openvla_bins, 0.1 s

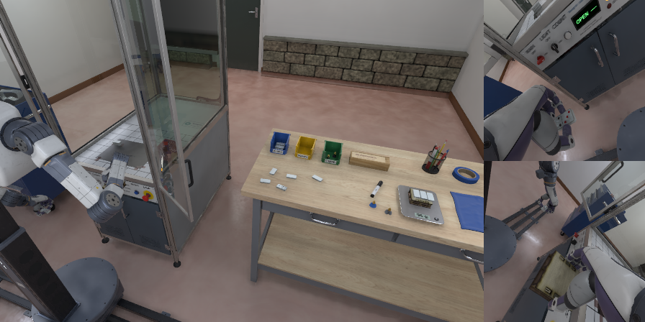R -676 124 1498, 4 72 70, -94 -21 27, 75, tips 15 2 126, 21 92 126, 4 92 126, -12 94 122, -27 93 107. L -1096 283 1589, 0 80 60, -27 57 -77, 13, tips 16 -25 108, 18 -61 109, 6 -45 63, -10 -43 56, -22 -41 51. Base. Camera 1860, 0 -80 -60

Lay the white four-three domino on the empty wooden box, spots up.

128 114 142 128 128 128 159 128 128 128 128 128 128 128 128 128 128 128 128 128 128 128 128 128 128 128 128 128 0 128 128 128 128 128 128 128 128 128 128 128 128 128 128 128 128 128 128
